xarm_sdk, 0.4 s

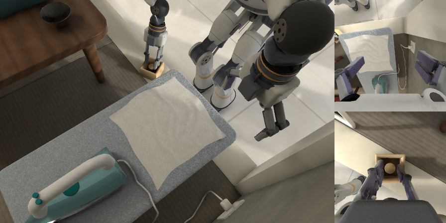R 369 -115 76, 30 17 -94, 49 -87 0, 34. L 439 348 434, 0 0 -100, 12 99 0, 120. Camera 725 422 879, -30 -34 -89, -80 60 4
right.set_servo_cartesian([368.8, -114.9, 76.0, -180.0, -19.9, 29.2])
right.set_gripper_position(244)
left.set_servo_cartesian([439.5, 348.3, 433.8, -179.9, 0.1, 173.0])
left.set_gripper_position(849)

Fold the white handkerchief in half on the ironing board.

right.set_servo_cartesian([369.6, -108.0, 119.0, -178.4, -18.4, 22.2])
left.set_servo_cartesian([434.7, 346.6, 409.7, -180.0, 0.7, 155.6])
left.set_gripper_position(720)
